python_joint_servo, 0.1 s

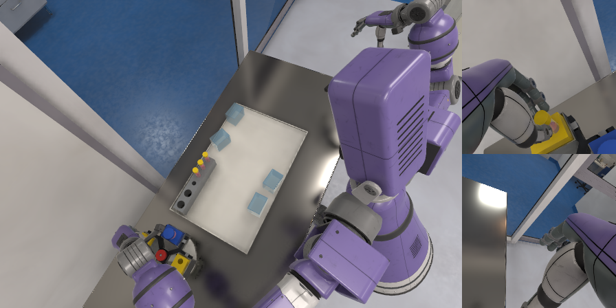R joints 6 66 66 115 71 -106 12, 323 -517 283, 0 0 -100, 96 -27 0, 96, tips 15 -12 123, 21 106 124, 4 106 125, -12 107 122. L joints 117 86 -89 95 76 -60 25, 500 493 195, 2 -1 -100, -98 -21 -2, 16, tips 16 -31 124, 25 -63 125, 7 -61 125, -10 -43 56. Torso joints 463. Base. Camera 150 319 1030, 34 -25 -91, -76 -64 -11
right.servo_j([0.102, 1.148, 1.154, 2.010, 1.247, -1.854, 0.216])
right.gripper.move(0.096)
right.move_thumb(0.015, -0.012, 0.123)
right.move_index(0.021, 0.106, 0.124)
right.move_middle(0.004, 0.106, 0.125)
right.move_ring(-0.012, 0.107, 0.122)
left.servo_j([2.040, 1.505, -1.555, 1.660, 1.333, -1.050, 0.431])
left.gripper.move(0.016)
left.move_thumb(0.016, -0.031, 0.124)
left.move_index(0.025, -0.063, 0.125)
left.move_middle(0.007, -0.061, 0.125)
left.move_ring(-0.010, -0.043, 0.056)
torso.move(0.463)
base.move(0.000, 0.000, 0.000)

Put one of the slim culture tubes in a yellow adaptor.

right.servo_j([0.102, 1.148, 1.154, 2.009, 1.246, -1.853, 0.215])
right.move_ring(-0.013, 0.107, 0.122)
left.servo_j([2.070, 1.487, -1.515, 1.679, 1.332, -1.126, 0.452])
left.gripper.move(0.020)
left.move_thumb(0.016, -0.029, 0.124)
left.move_index(0.025, -0.064, 0.125)
left.move_middle(0.007, -0.063, 0.125)
